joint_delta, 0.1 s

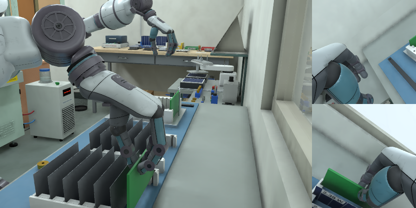R joints 140 71 -94 98 -110 66 -140, 819 -489 115, 7 -1 -100, 98 -17 7, 0, tips 21 47 153, 30 67 155, 6 68 154. L joints 151 65 -95 94 92 -71 16, 799 390 225, -1 0 -100, -97 26 1, 41, tips 22 -27 153, 30 -89 155, 6 -88 155. Torso joints 280. Base. Camera 885 -949 351, -8 96 -27, 100 9 2

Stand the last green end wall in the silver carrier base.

R544485508483529544482501t503524490i499484493m501491496 L499500500500500501500501t500501500i500500500m500499500 T501 B500500500
